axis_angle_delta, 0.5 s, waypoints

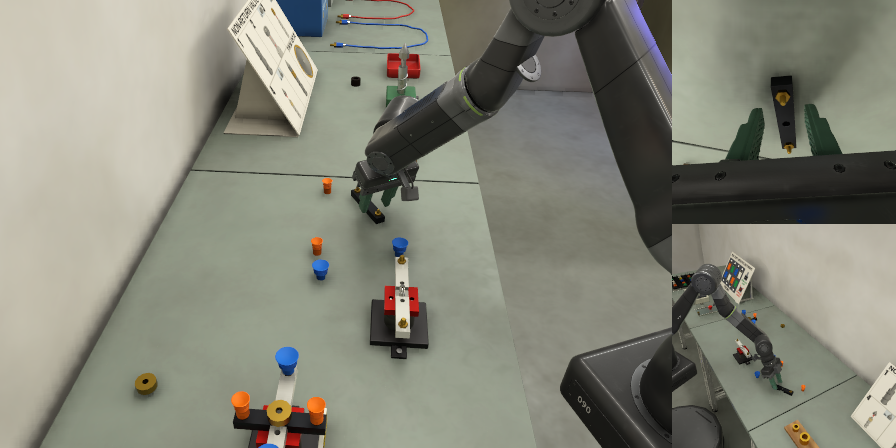R 302 -567 883, 4 -35 -94, 99 12 0, 40. Base. Camera 656 263 1522, -25 -75 -61, -95 31 0

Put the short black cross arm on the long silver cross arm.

position: 0.1 0.0 -1.7; rotation: -0.85 -0.06 -0.52 0.3
base: 0.0 0.0 0.0
